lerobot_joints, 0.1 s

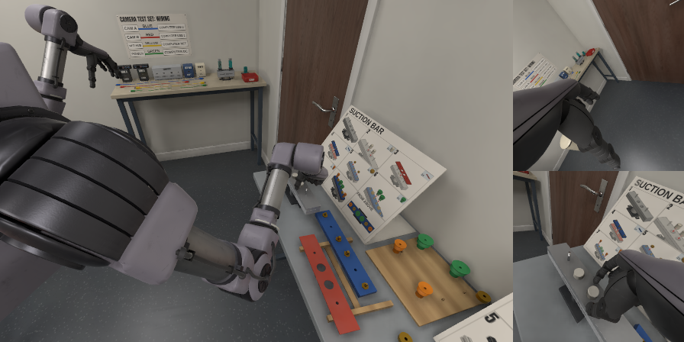R joints 19 13 95 10 -76 30, 587 -343 84, 8 25 -97, 91 -40 -3, 22, tips 15 20 124, 23 71 125, 5 44 70, -12 42 62, -27 38 57. L joints 48 28 98 29 -108 4, 592 425 346, 0 0 -100, -100 0 0, 96, tips 15 12 123, 26 -105 124, 5 -106 125, -16 -106 122, -40 -102 103. Torso joints 516. Base. Camera -51 -409 623, 74 27 -62, 35 -94 1
{"right_j1.pos": 18.6, "right_j2.pos": 13.0, "right_j3.pos": 95.4, "right_j4.pos": 10.1, "right_j5.pos": -76.2, "right_j6.pos": 30.1, "right_grip.pos": 23, "right_thumb_x.pos": 15.2, "right_thumb_y.pos": 20.1, "right_thumb_z.pos": 124.1, "right_index_x.pos": 22.6, "right_index_y.pos": 70.9, "right_index_z.pos": 125.4, "right_middle_x.pos": 5.0, "right_middle_y.pos": 44.0, "right_middle_z.pos": 70.1, "right_ring_x.pos": -11.5, "right_ring_y.pos": 41.6, "right_ring_z.pos": 61.8, "right_little_x.pos": -27.2, "right_little_y.pos": 38.1, "right_little_z.pos": 57.1, "left_j1.pos": 48.4, "left_j2.pos": 27.9, "left_j3.pos": 98.1, "left_j4.pos": 28.9, "left_j5.pos": -108.5, "left_j6.pos": 4.0, "left_grip.pos": 100, "left_thumb_x.pos": 15.0, "left_thumb_y.pos": 12.0, "left_thumb_z.pos": 123.1, "left_index_x.pos": 25.9, "left_index_y.pos": -105.4, "left_index_z.pos": 124.4, "left_middle_x.pos": 5.0, "left_middle_y.pos": -106.2, "left_middle_z.pos": 125.3, "left_ring_x.pos": -16.1, "left_ring_y.pos": -106.3, "left_ring_z.pos": 121.7, "left_little_x.pos": -39.7, "left_little_y.pos": -102.0, "left_little_z.pos": 103.2, "t1.pos": 515.7, "forward.pos": 0.0, "left.pos": 0.0, "turn_left.pos": 0.0}

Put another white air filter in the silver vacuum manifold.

{"right_j1.pos": 18.6, "right_j2.pos": 13.0, "right_j3.pos": 95.6, "right_j4.pos": 10.1, "right_j5.pos": -76.3, "right_j6.pos": 30.1, "right_grip.pos": 22, "right_thumb_x.pos": 14.6, "right_thumb_y.pos": 21.1, "right_thumb_z.pos": 124.2, "right_index_x.pos": 22.9, "right_index_y.pos": 70.8, "right_index_z.pos": 125.4, "right_middle_x.pos": 5.0, "right_middle_y.pos": 43.1, "right_middle_z.pos": 73.5, "right_ring_x.pos": -11.5, "right_ring_y.pos": 40.6, "right_ring_z.pos": 65.8, "right_little_x.pos": -27.3, "right_little_y.pos": 37.3, "right_little_z.pos": 58.5, "left_j1.pos": 48.4, "left_j2.pos": 27.9, "left_j3.pos": 98.1, "left_j4.pos": 28.9, "left_j5.pos": -108.5, "left_j6.pos": 4.0, "left_grip.pos": 100, "left_thumb_x.pos": 15.0, "left_thumb_y.pos": 12.0, "left_thumb_z.pos": 123.1, "left_index_x.pos": 25.9, "left_index_y.pos": -105.4, "left_index_z.pos": 124.4, "left_middle_x.pos": 5.0, "left_middle_y.pos": -106.2, "left_middle_z.pos": 125.3, "left_ring_x.pos": -16.1, "left_ring_y.pos": -106.3, "left_ring_z.pos": 121.7, "left_little_x.pos": -39.7, "left_little_y.pos": -102.0, "left_little_z.pos": 103.2, "t1.pos": 515.7, "forward.pos": 0.2, "left.pos": 0.1, "turn_left.pos": 0.0}
